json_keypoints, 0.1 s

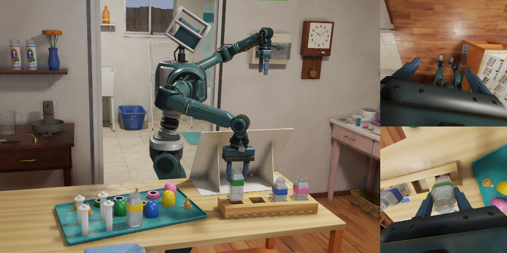R 223 -654 139, 0 0 -100, -99 -14 0, 49. L 494 176 448, 0 0 -100, 0 -100 0, 110. Base. Camera -48 -2035 689, 6 97 -25, 100 -6 3
{"right": {"points": [223.3, -653.8, 259.5, 257.8, -649.0, 139.5, 189.2, -658.4, 139.4]}, "left": {"points": [493.9, 176.0, 567.6, 494.0, 111.0, 447.6, 493.9, 241.0, 447.6]}, "base": [0.0, 0.0, 0.000]}

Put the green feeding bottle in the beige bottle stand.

{"right": {"points": [222.6, -655.7, 253.5, 252.6, -651.5, 133.5, 192.9, -659.7, 133.4]}, "left": {"points": [493.9, 176.1, 567.5, 494.0, 111.1, 447.6, 493.8, 241.1, 447.5]}, "base": [-0.1, 0.0, 0.000]}
